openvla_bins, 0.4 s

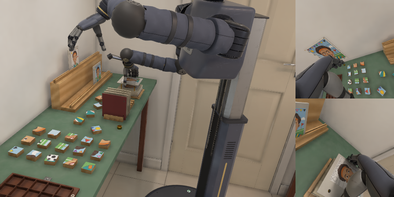R -118 -105 1656, -6 90 44, 21 -42 88, 96, tips 16 -22 118, 21 113 120, 4 109 125, -12 111 120, -28 104 103. L -228 -195 1052, -8 90 42, 98 1 17, 96, tips 15 12 123, 21 -106 124, 4 -106 125, -13 -107 122, -28 -104 102. Base. Camera 1470, 8 -90 -42

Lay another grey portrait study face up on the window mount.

128 137 133 129 127 130 255 128 128 128 128 128 128 128 128 128 128 128 128 128 128 128 128 128 128 128 128 128 255 128 128 128 128 128 128 128 128 128 128 128 128 128 128 128 128 128 128
